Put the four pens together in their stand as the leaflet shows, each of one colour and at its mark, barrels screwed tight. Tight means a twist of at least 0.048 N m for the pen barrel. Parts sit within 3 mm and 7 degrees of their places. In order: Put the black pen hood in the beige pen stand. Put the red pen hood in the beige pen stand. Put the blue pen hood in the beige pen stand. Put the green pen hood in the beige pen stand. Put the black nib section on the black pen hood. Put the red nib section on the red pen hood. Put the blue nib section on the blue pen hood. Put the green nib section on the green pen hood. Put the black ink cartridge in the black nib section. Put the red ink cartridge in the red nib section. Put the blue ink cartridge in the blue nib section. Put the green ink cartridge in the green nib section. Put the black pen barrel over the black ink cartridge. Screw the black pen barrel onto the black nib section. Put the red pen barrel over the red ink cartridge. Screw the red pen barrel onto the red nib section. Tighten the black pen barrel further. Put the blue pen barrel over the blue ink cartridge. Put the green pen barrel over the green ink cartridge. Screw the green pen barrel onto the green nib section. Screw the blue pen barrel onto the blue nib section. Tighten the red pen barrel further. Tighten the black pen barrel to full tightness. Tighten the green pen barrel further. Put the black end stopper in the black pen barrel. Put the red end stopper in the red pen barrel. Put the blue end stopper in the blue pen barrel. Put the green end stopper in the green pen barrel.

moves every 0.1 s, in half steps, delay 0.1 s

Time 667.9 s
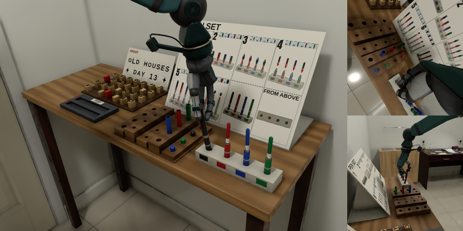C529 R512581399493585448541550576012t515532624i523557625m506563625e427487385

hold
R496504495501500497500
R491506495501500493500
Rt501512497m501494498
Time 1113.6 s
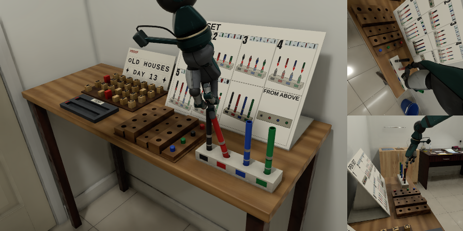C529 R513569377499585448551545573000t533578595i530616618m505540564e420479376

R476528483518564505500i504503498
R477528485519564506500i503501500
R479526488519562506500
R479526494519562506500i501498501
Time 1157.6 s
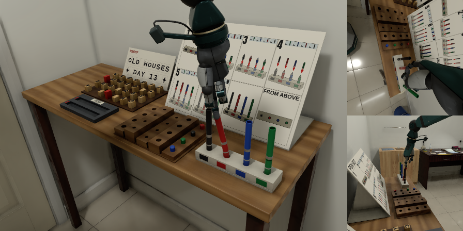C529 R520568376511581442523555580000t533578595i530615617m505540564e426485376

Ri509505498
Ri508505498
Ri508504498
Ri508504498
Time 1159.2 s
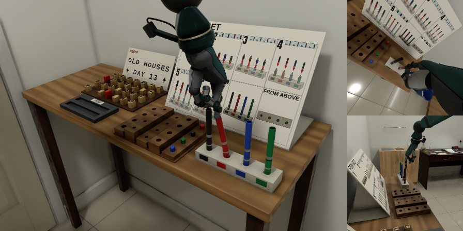C529 R510570379474590465577541549000t533578595i532616618m505540564e421480375

R479528497512552510500i502498501
R480528501512552510500i502496502
R482526504512554512500i501495502
R484526508512554512500i497493504
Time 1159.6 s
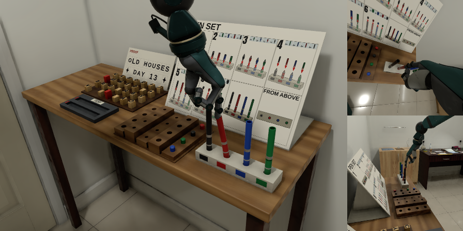C529 R506571382464592487590538521000t533578595i535616618m505540564e419477375

R486526511512554512500i496494503
R486524516512554512500i494494503
R489524519513554514500i494493504
R492522520513554514500i494492504
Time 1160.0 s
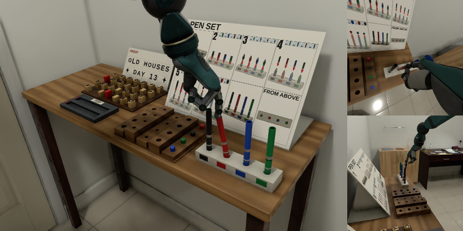C529 R505571388464593511592537489000t533578595i534614619m505540564e417476375

R494522521513556514500i493492504
R495522522513556514500i493494503
R497520526513556514500i493494502
R499520525511552514500i492495502
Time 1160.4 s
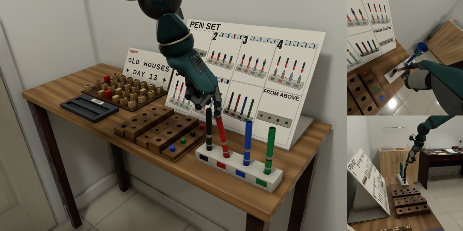C529 R505571393472590534582541460000t533578595i533610621m505540564e416475376

R498520519509534514500
Ri493494502
hold
Ri492496501
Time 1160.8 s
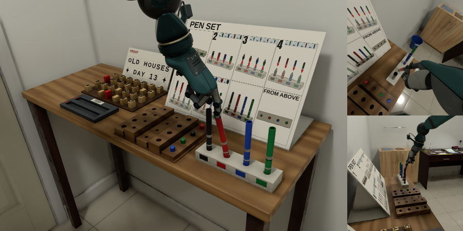C529 R506571395478587543573544447000t533578595i532608622m505540564e416475377

R492522511502506513500
R495520518506524513500i492498501
R499518525511542513500i491497501
R503518530513554514500i491498501
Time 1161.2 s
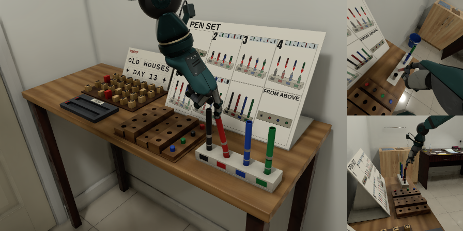C529 R507571396482586548567546442000t533578595i531608622m505540564e416475377

R505518529513556514500i491498501
R507516528513556514500i490499501
R509516527512556512500
R510514526514558511500i490502499
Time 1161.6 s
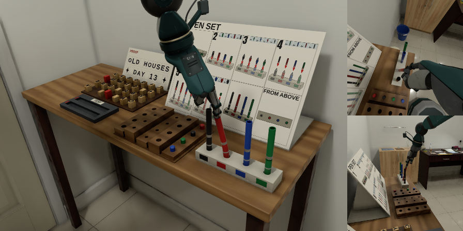C529 R511570400503580560538555426000t533578595i529603624m505540564e416475378

R512514525514558511500
R511514523514556511500i491504499
R511514522513556509500
R511514519513558509500i493506498
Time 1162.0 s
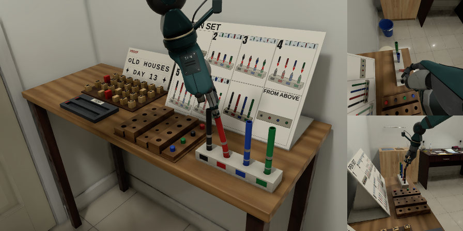C529 R516569401522575563511562422000t533578595i526601624m505540564e417476379

R513514518513558509500i494511496
R512514516512556507500i495513495
R511512514512556507500i495515495
R512512510512558507500i495516495
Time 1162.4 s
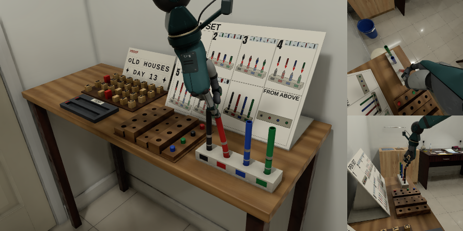C529 R520568401543570557481569430000t533578595i526601624m505540564e419478380

R514512506512558507500i495514495
R512514503513558505500i496514495
R513514500513558505500i497515494
R513514498513558505500
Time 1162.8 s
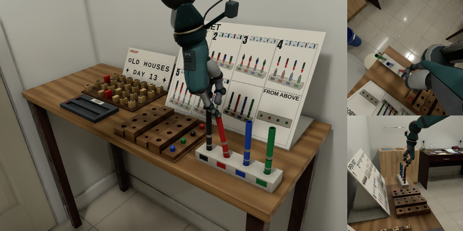C529 R525567399561567543455574449000t533578595i525600624m505540564e421480381

R512514497511554504500i498518493
R507514501508534503500
Ri499519493
R499516507i500521492
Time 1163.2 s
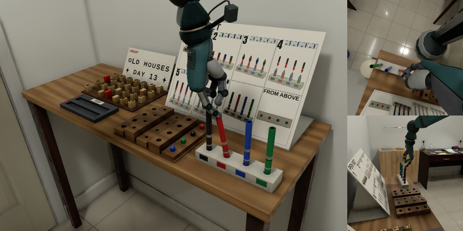C529 R527566397570566528442575469000t533578595i525601624m505540564e423482381

Ri500522491
Ri501523490
Ri502524489
hold
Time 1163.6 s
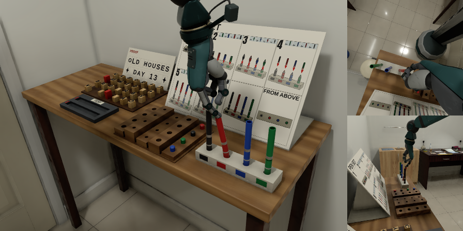C529 R527566397570566528442575469000t533578595i525604623m505540564e423482381

R505514506i503526487
R514512506i504525486
R521510506500504500500i504523487
R521508506i504522487
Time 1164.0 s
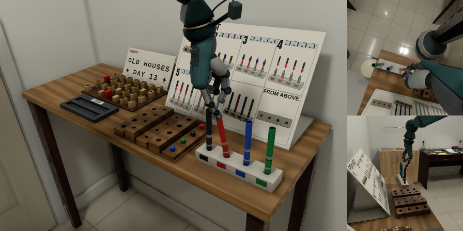C529 R530565398570566527441575470000t533578595i527613620m505540564e425484382

R522510505
R522510505i504517489
R514512502i504511492
Ri505508495
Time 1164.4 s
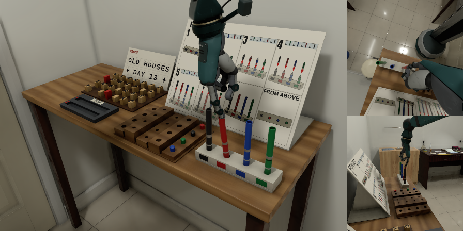C529 R533564398570567526440574470000t533578595i528621616m505540564e428487382

Ri504506497
Ri504504497
R503512501
R503510501i502505496
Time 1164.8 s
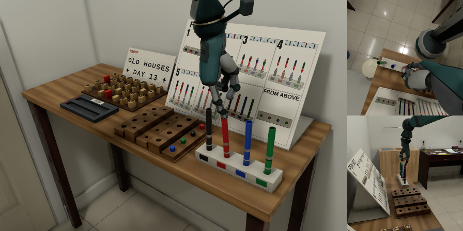C529 R534564398570567526440574470000t533578595i531618617m505540564e428488382

R504506503i501504498
R502504504i500503499
R501500502i500502500
R499496503499496498500i499500501
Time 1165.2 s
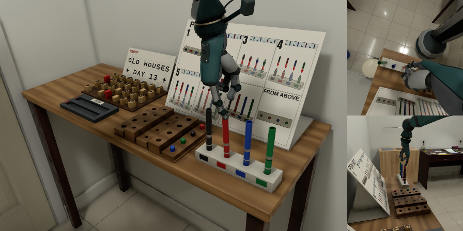C529 R534564398570566526440575470000t533578595i532619617m505540564e428488382

R495494507496478497500
R488492512492456497500i499501500
R478494515485430496500i499499500
R470500517480408496500i499495502
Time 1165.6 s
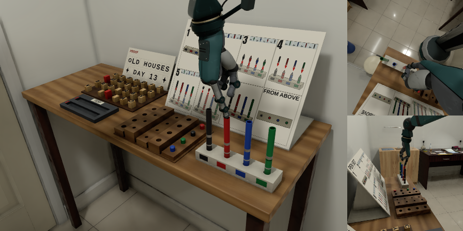C529 R532563400564567538450574455000t533578595i531620617m505540564e427486382

R464504513479398497500i499494503
R461504508479398497500i499493503
R458506500479398497500
R458508496478398495500
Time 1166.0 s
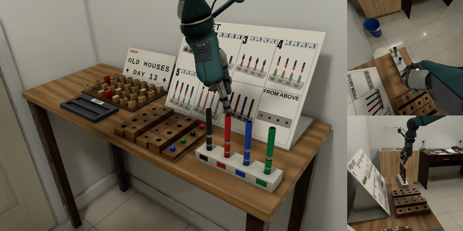C529 R523564403528574561497565424000t533578595i529612621m505540564e423481381

R460506491477396498500
R461506488477396498500
R463504483477398498500
R466504481479398497500
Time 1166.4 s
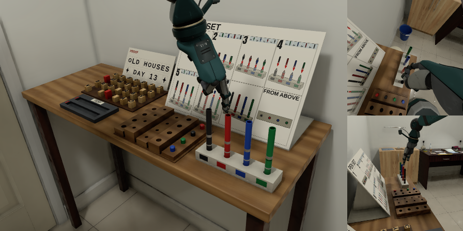C529 R513565401486583554554552434000t533578595i529610621m505540564e420478379

R473502477477398498500
R482500477477398498500
R489498477477396498500
R493498477477396498500
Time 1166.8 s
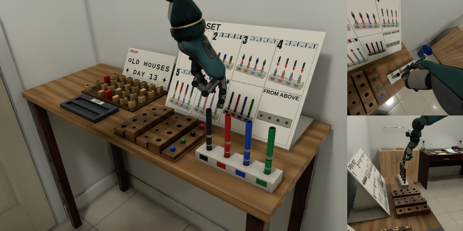C529 R507566395460590518588543480000t533578595i529610621m505540564e419477378

R500498478477396498500
R507498479477394498500
R515498481477394498500
R522496485477392498500
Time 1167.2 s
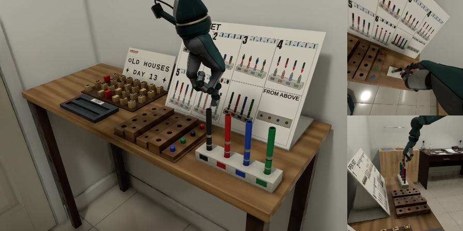C529 R508565388465590473581543540000t533578595i529610621m505540564e420479378

R527496491477392498500
R531494496477392498500
R532494502477390498500
R533494508479390497500
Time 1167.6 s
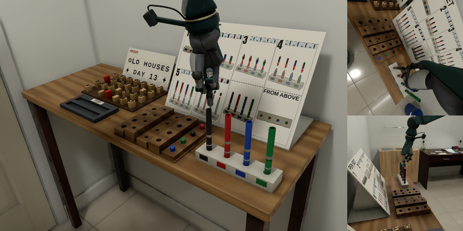C529 R515564386501583444533552578000t533578595i529610621m505540564e423482379

R532494516478390495500
R530494521478390495500
R527496527478390495500
R522498532479390497500
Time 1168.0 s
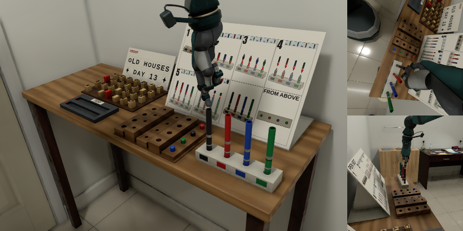C529 R524562390547573451473565571000t533578595i529610621m505540564e425484382

R513500536478390495500
R507500537478392495500
R501500530482412495500
R500502522486436498500
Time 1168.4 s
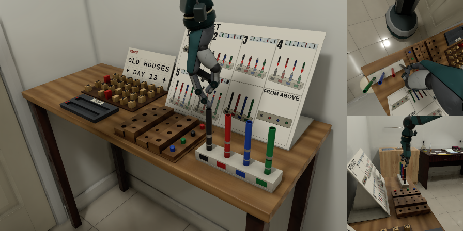C529 R527562398574567488437574523000t533578595i529610621m505540564e424483384

R499502512493464499500
hold
hold
hold
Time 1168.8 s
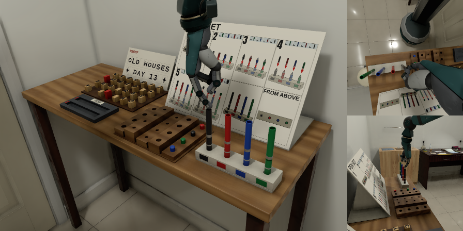C529 R527562401575566502434575505000t533578595i529610621m505540564e423483384

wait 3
R499502503
R500504504
R499506503
R500508500
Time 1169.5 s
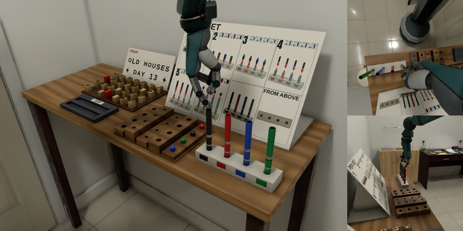C529 R527563402575566502434575505000t533578595i529610621m505540564e423483384

R500508500
R500506500
R498506501
R500508500
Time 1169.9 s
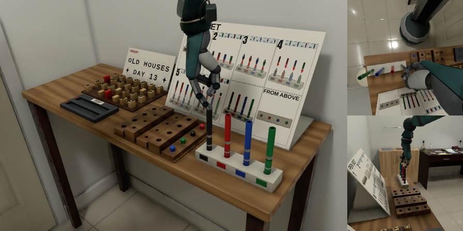C529 R527564402575566502434575505000t533578595i529608622m505540564e423483385

R500508500
R500510500
R499508498
R496508497i500504498
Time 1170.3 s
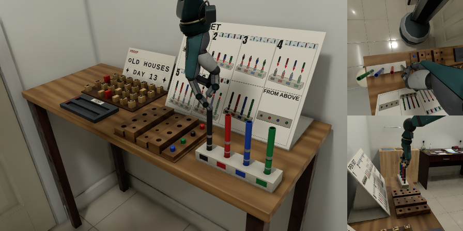C529 R526565402575566501434575505000t533578595i528606623m505540564e423483385

R491510495
R488510495i501506497
R486510494i501508497
R485512492i501510497
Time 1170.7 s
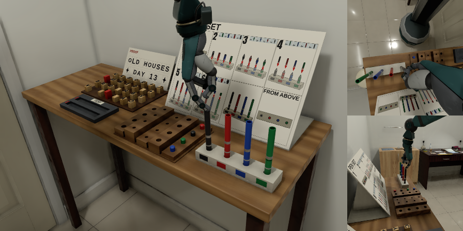C529 R524565401575566501434575505000t533578595i528605623m505540564e422481384

R485514492i502510496
R488514493i502510496
R491514495
Ri502510497
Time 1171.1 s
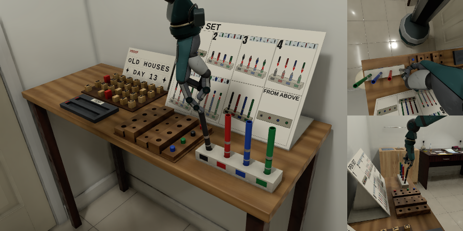C529 R521566400575566501434575505000t533578595i527605622m505540564e420479384

Ri503511496
R498512496i504513495
Ri505514495
hold
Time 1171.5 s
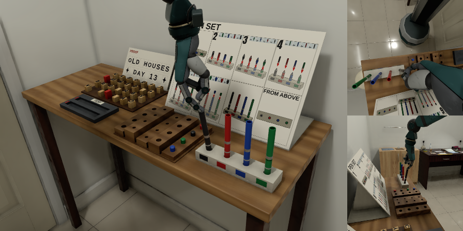C529 R521566400575566501434575506000t533578595i526602623m505540564e419479383

Ri506516494
Ri506517493
hold
Ri506518492
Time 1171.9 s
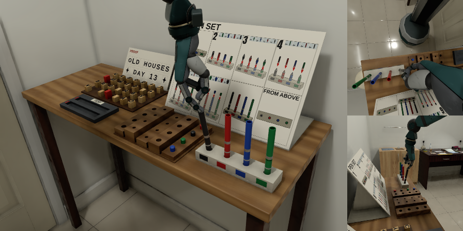C529 R521566400575566501434575506000t533578595i527603623m505540564e419479383

R499514494500502500500i507519492
R502514486504520500500i507520491
R503514479507542501500i507521490
R502516472510552502500i507521490
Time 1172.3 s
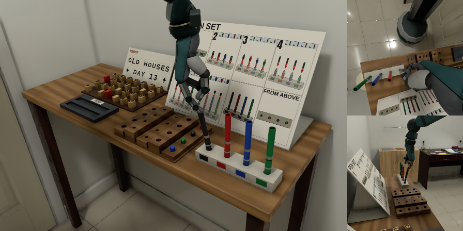C529 R521565399575566495435575513000t533578595i528606623m505540564e419479383

R499518471510554502500i506522489
R496520469510554502500
R496522469510554502500i506518490
R495522467510554502500i507520488
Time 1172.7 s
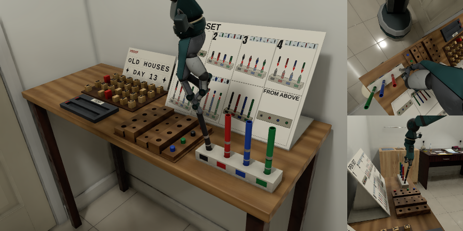C529 R521565393568568473445572543000t533578595i528610623m505540564e421480383

R491524467510554502500
R489524468510554502500
R488526466510554502500i509517488
R488526466510554502500i509514490
